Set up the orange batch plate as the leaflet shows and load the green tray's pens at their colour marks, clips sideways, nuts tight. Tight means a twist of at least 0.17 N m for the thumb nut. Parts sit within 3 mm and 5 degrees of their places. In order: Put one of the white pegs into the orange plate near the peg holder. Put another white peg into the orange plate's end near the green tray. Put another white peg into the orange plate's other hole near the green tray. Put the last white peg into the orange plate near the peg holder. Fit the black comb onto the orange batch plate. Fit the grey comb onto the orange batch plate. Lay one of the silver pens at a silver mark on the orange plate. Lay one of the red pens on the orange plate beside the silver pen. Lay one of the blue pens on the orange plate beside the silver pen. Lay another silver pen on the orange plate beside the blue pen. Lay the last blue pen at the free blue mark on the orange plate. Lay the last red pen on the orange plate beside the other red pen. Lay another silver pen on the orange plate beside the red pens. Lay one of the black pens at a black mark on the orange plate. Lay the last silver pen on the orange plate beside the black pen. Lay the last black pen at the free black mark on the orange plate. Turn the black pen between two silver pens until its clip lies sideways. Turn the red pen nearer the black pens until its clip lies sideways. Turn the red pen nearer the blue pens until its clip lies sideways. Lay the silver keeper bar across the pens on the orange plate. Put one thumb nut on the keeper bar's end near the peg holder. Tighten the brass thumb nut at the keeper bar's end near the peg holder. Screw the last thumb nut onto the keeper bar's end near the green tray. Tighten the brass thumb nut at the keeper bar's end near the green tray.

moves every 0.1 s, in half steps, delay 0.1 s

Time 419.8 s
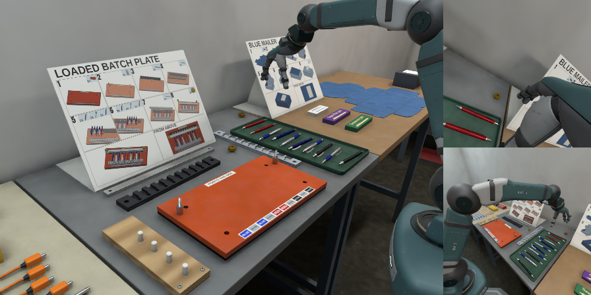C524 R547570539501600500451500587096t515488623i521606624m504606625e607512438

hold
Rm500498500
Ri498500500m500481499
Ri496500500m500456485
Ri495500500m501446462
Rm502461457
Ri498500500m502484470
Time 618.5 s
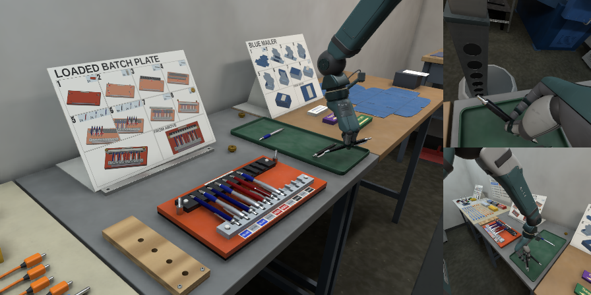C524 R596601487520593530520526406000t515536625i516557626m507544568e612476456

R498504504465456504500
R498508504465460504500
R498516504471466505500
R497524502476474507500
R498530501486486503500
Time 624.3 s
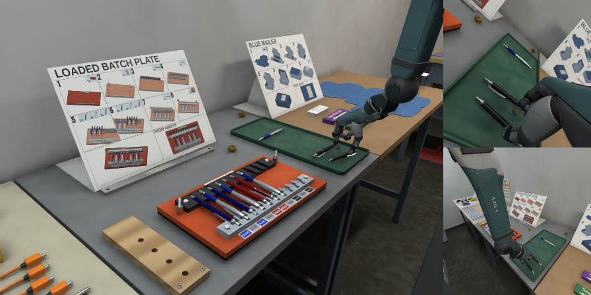C524 R597607486502600501440500580014t515526624i515567625m506543574e622467455

R500516500
hold
hold
hold
Rt500505500i499497500
hold
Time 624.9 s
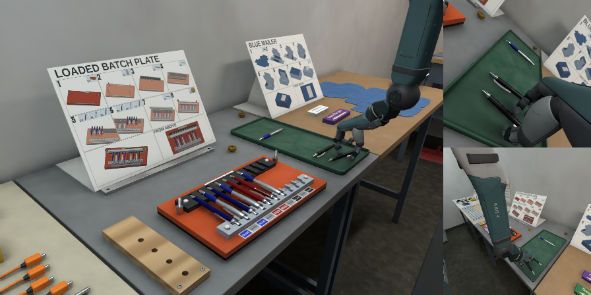C524 R597609486502600502440500580014t515526624i516567625m506543574e621468456

Rt500506500i500496500
Rt500507500i500495500
Ri501494500
Rt500509499i501493500
Rt500510499i501493500
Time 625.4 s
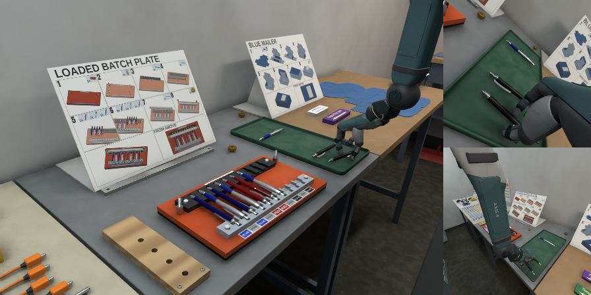C524 R597609486503600501440500580011t515528626i515563626m506543574e621468456

Rt500509499i501492499
Rt500506499i501492499
Rt500501499i500496499
Rt501504499i501493498m500500498
Rm500500497
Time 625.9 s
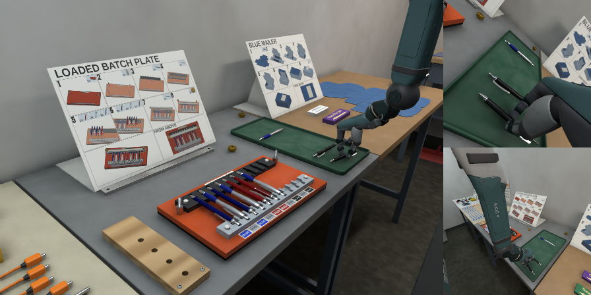C524 R596609487502600502440499580000t515536624i515559627m506543574e621468456

Ri501492498
R502504496m501500497
R502502496m500500497
R502500496
R503496498
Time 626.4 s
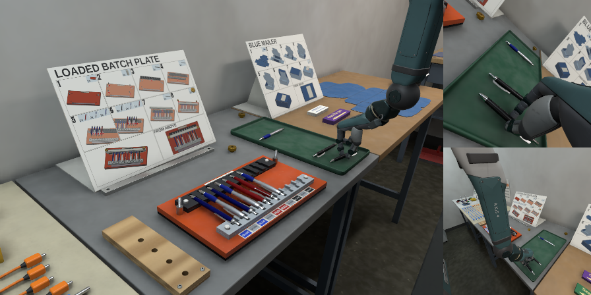C524 R596609486502600502440500580000t515536625i516558626m506543570e621468456

R502490499
R500486500
R500482500t500506498m500501499
R500482500t500503499
R500488500i500498499
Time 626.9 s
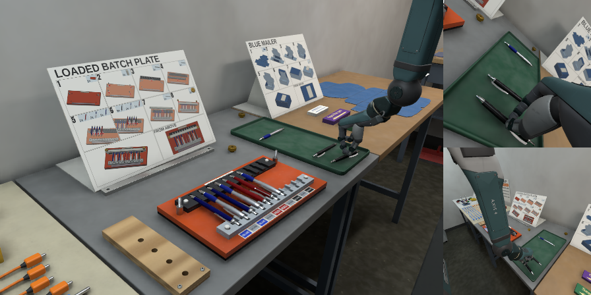C524 R597605486502600502440500580000t516540624i517552625m506544568e623465454

hold
hold
hold
R489492513t500501500i500499500
R479486528t500495501i499506501m500500502
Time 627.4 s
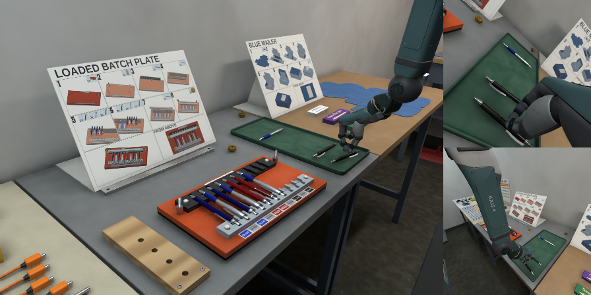C524 R596604487502600502440500580000t515540624i517552625m506544568e624464453

R478484531t500488501i499513501m500499504
R482486524t500487500i499514500m500499505
R489492513i499510500
Rm500500502
hold
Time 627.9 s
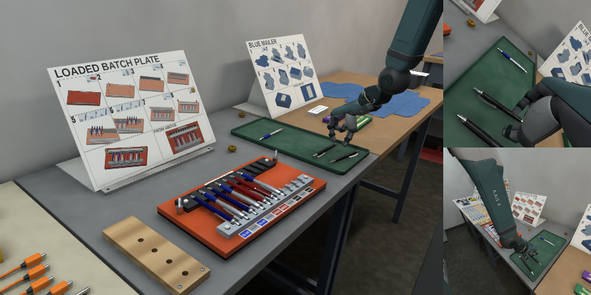C524 R592601492502600501440500580014t515526624i515567625m506543574e624463452

R500500500
R502500499
R511508487
R521518472502498499500
R526524465503496498500
R522526467502496496500
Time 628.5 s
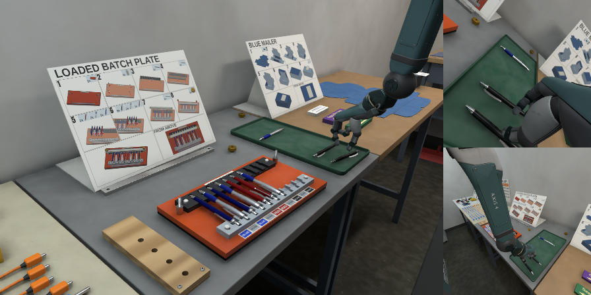C524 R596604488503600503439500579014t515526624i515567625m506543574e623465453

R513528479
R506528490
R501516497500500500500
R500506500
hold
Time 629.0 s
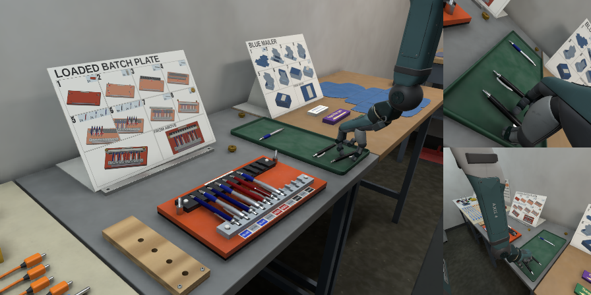C524 R598609485504600503438500579014t515526624i515567625m506543574e621468456

Ri500501500
hold
Ri500502500
R500502500t500504500i500497500
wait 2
Rt500504500i500496500
Ri500495500
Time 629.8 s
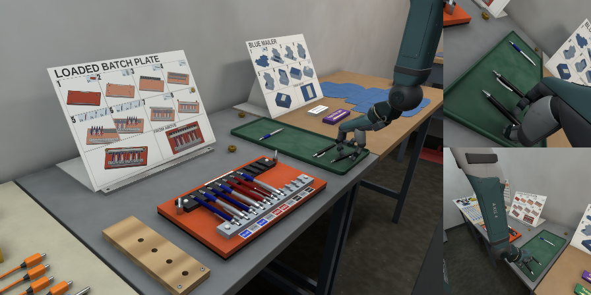C524 R598609485504600503438500579010t516529624i515566625m506543574e621468456

Rt499503500
Rt500504500i501494500
Ri501493499
Rt500504500i501492499
Rt500503500i501491499
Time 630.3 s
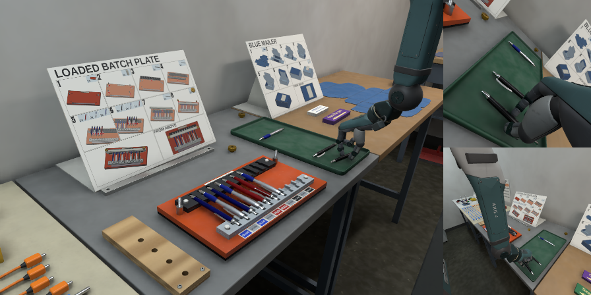C524 R597609485503600504438499579003t515535624i515562626m506543574e621468456

Rt500504500
Rt500504500i501491499
hold
Rt500502499i501492497m500500499
Ri501491497m500500497
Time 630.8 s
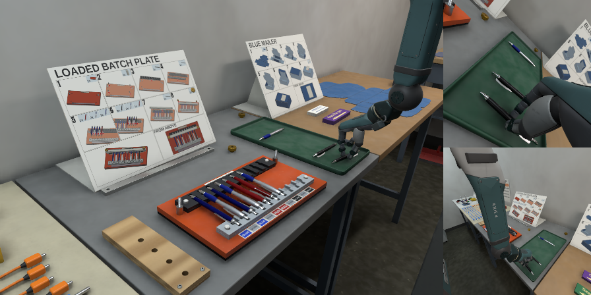C524 R597608485503600504438499579000t515538625i515560627m506543574e621468456

Rt500503498i501492497
R502502496i501493498m500500497
R502500496t500504499m500500497
R502496499
R500490500
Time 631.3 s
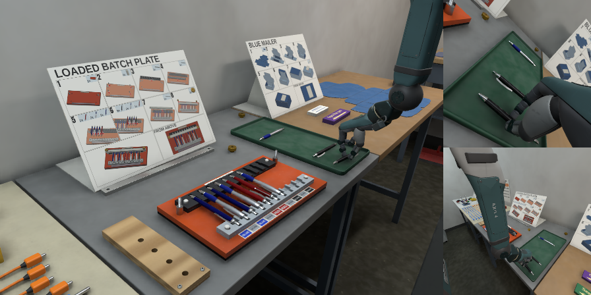C524 R598608485504600503438500579000t515536624i516557626m506544569e621468456

R500484500
R500482500
R500482500
R500488500
hold
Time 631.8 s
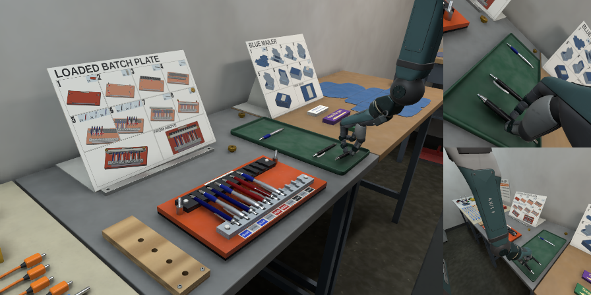C524 R598604485504600503438500579000t515536625i516557626m506544569e623464453

hold
hold
R500476500t501505499i500496499m500500499
R496452498498502501500
R479450484485512506500
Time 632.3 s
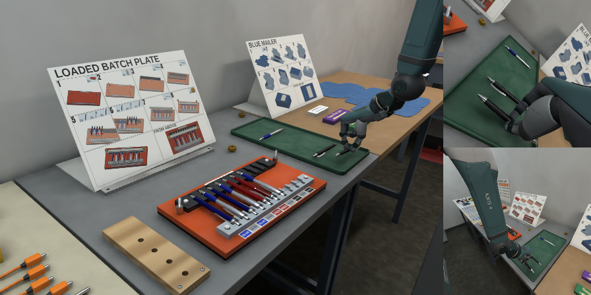C524 R597599485503600502439500579000t515536625i516557626m506544568e626460449

R455460470472526511500
R440472463464534514500
R432482458461540513500
R430490457460542511500
R428494458462544506500
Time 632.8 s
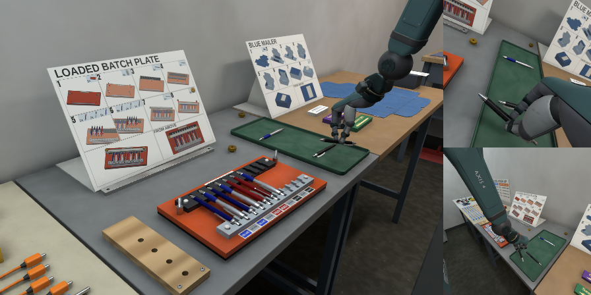C524 R582592474488595472465522591000t516536625i516557626m506544568e624455439

R424498460463546503500
R423500461465548499500
R423502458469550497500
R422502452469550494500
R423500445472550491500
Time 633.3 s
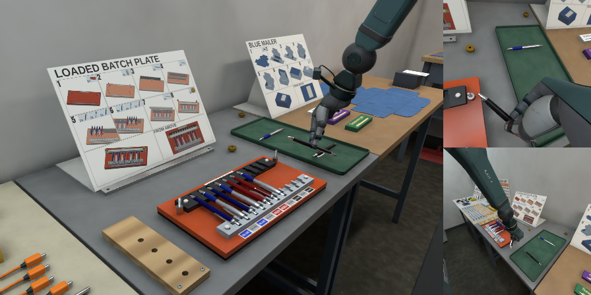C524 R561592462472583452507551586000t516536625i516557626m506544568e614458435

R424500440476552486500
R424500435478552482500
R425502430482550480500
R432508433490542483500
R439516441495530487500
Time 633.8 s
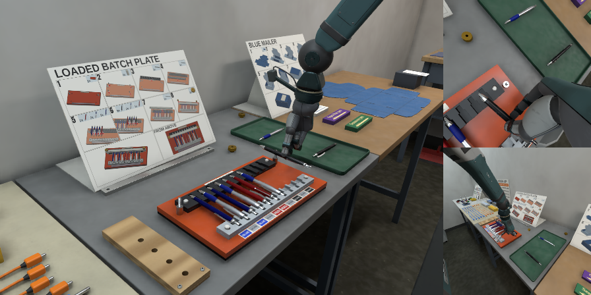C524 R541592444462580453551560562000t516536625i516557626m506544568e601465427

R453522458498512492500
R467526475
R482516489500498500500
hold
hold
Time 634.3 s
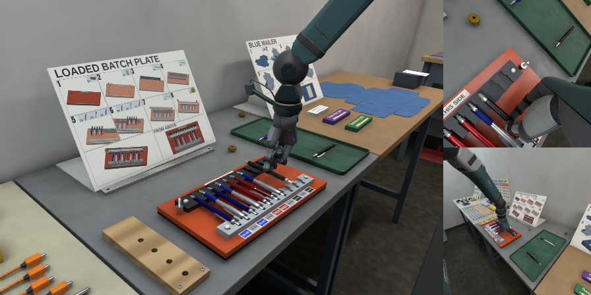C524 R533597437463581454556559559000t516536625i516557626m506544568e594471424

hold
R500514500498502497500
R500524500498504492500
R500526500
R501520502499502498500t501504499i501497499
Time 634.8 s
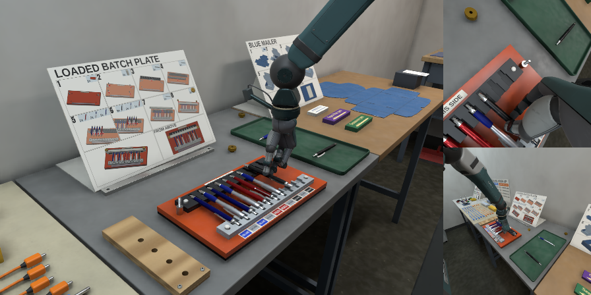C524 R533601437465582454559557557000t516536625i516557626m506544568e592474424

R503512501499502498500t500501500i500499500
R500504500t500499500i500501500
Rt500497500i500503500
Rt500495500i499505500
Rt500495499i499508499m500500502
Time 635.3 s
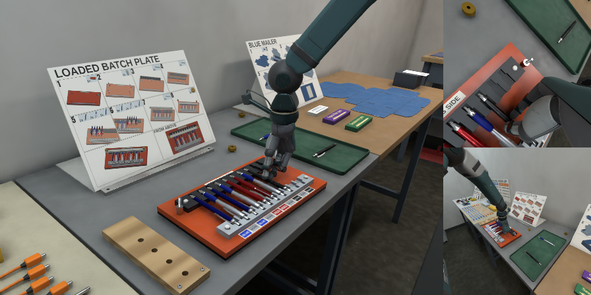C524 R533603438465582454560557556004t515532625i516559626m506544568e591475425

hold
Rt500499500i499507500m500500502
Rm500500502
Ri499505501m500500502
Ri499505501m500500502
Rm500500502
Ri499505501m500500502
R501498502t500495500i499510501
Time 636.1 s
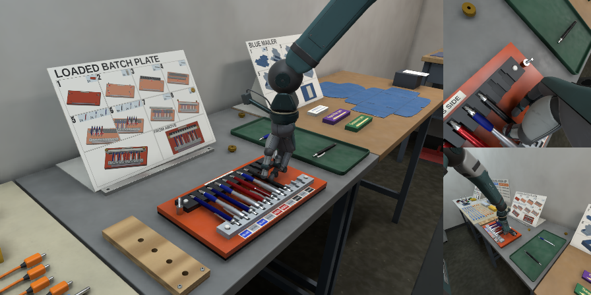C524 R533602438465582454560557556008t515530625i515563624m506544573e591475425

R504476507500502500500i499511501
R507454517501500502500i499511501
R501448538500484509500i500501501
R492460560504466516500i500496500
R485478580507452521500i501494500
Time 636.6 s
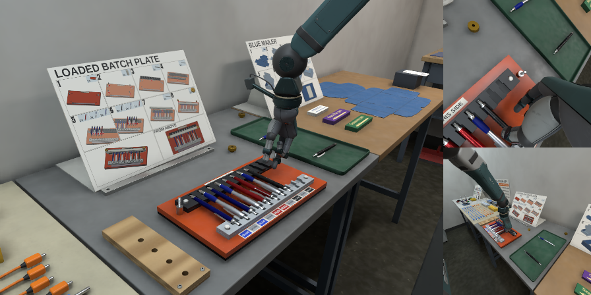C524 R533593445466580451549560564017t515526625i515572626m506544574e597470427

R486492589512446521500
R490500591516444521500
R492500592520444519500
R497498592523444517500
R501498591527444515500
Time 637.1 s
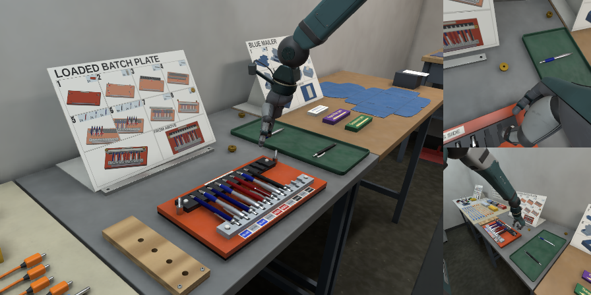C524 R531592470479583449499552585015t515525625i516568626m506544574e600472438

R504498592529446511500
R508498590532448507500
R511500588535448505500
R513500587537448504500
R517498587539450501500
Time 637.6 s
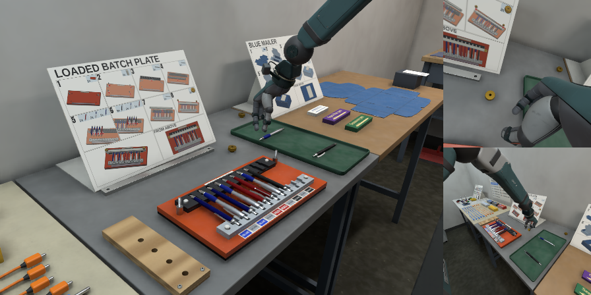C524 R533592495494595470452524584015t515525625i516568626m506544574e603475447

R523498586539452496500
R526500586540454493500
R525506585540460493500
R521524578529476495500
R514540570514492497500
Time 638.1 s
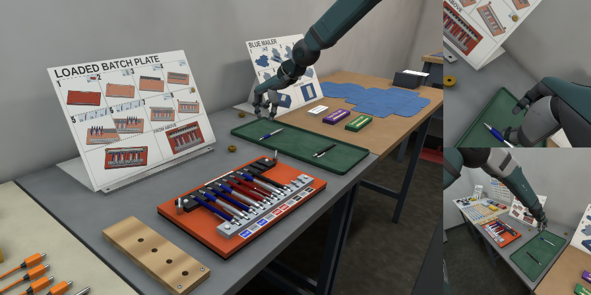C524 R539595520505600505424501565015t515525625i516568626m506544574e606481455

R508542555506500499500
R507532540503502501500
R505516520
R501506506
hold
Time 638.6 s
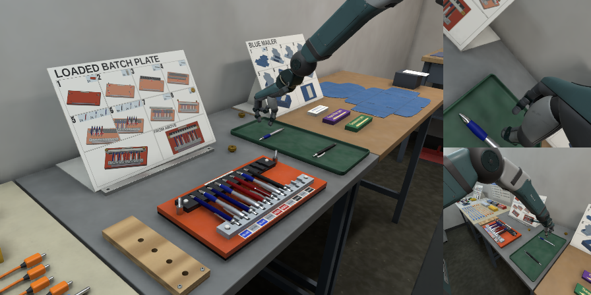C524 R540601527506600506425500566015t515525625i516568626m506544574e605489460

hold
R513508486498504501500
R525518472497506502500
R531522466498506504500
R530524467498506504500
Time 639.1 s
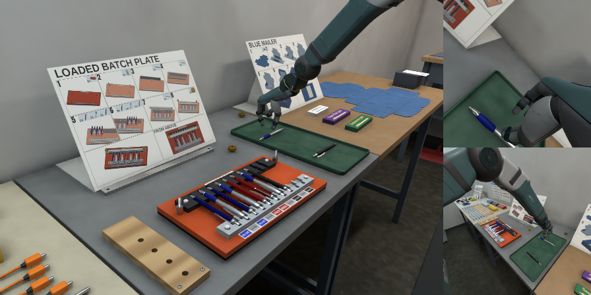C524 R545605522504600504427500569015t515525625i516568626m506544574e606486459

R520528479497504502500
R508526493
R502518499
hold
Ri499501500
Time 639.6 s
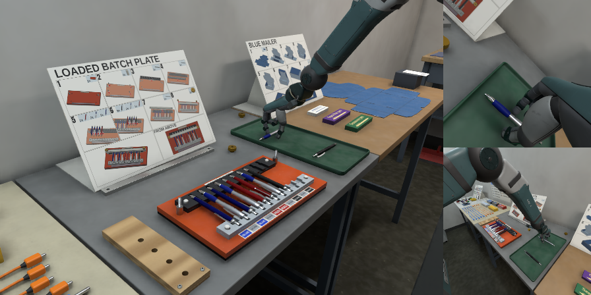C524 R547609520503600504428500570015t515525625i516568626m506544574e606488460

hold
Rt500501500
hold
R502502499t500506500i500494500
hold
Rt500506500i500493500
Rt500505500i501492500
Rt500505500i501491499
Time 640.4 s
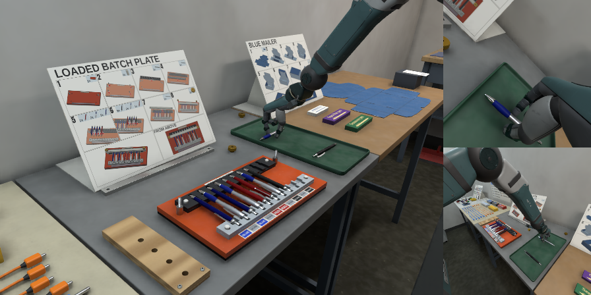C524 R547609520503600504428500570007t515532625i515564626m506544574e606487460

Rt500505500i501490499
Rt500505500i501491499
Rt500501499i501496499
Rt500505498i501492497m500500499
Rt501507497i502491496m500500497
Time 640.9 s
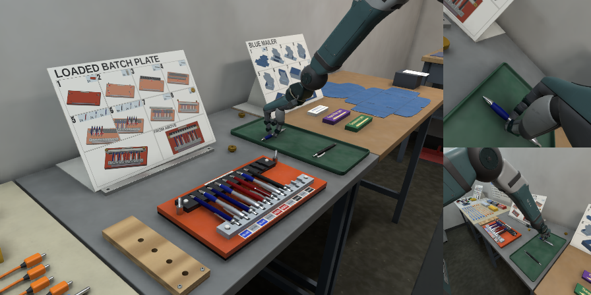C524 R547608520503600504428500570000t515536625i516558627m506544574e606487460

Rt501508498
Rm500500497
R500500500m500500497
R500498500m500500497
R500494500
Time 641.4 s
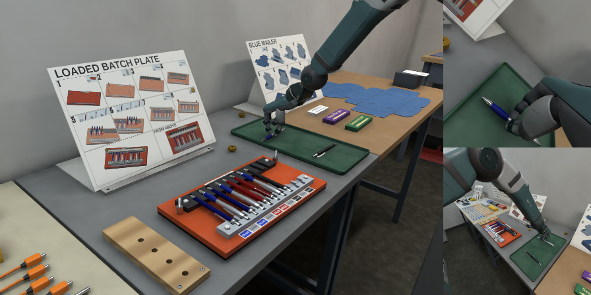C524 R547609520503600503428500570000t515536625i516557626m506544569e606487460

R500488500i501492498m500500497
R500484500
R500482500
R500480500m500501498
R500486500
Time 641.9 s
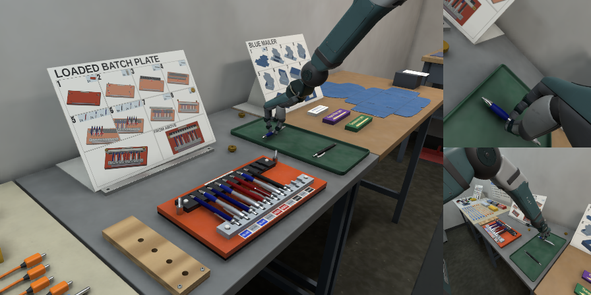C524 R547605520503600503428500570000t515536625i516557626m506544566e607484459

hold
hold
hold
R500478500
R500456496498504501500
R499448478487514505500
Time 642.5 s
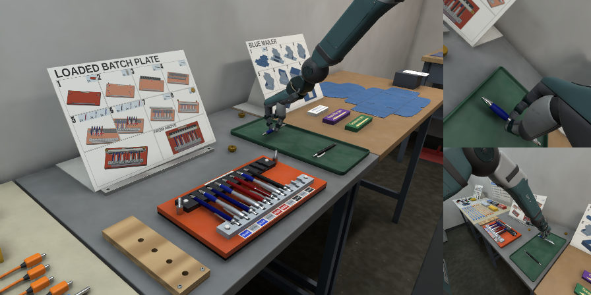C524 R547599520503600503429500570000t515536625i516557626m506545565e608481457

R494456457476526507500
R492466445467534507500
R491476436466540508500
R491482432465544506500
R487486429465544504500
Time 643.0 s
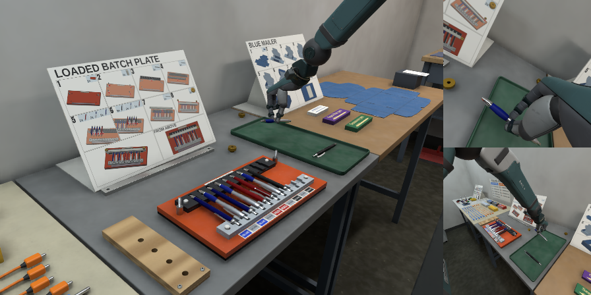C524 R545591506493597479451516586000t515536625i516557626m506545565e609472450

R482490428466544501500
R481498426468546500500
R482500423469546497500
R482502420470548496500
R484502419473548493500t502508498
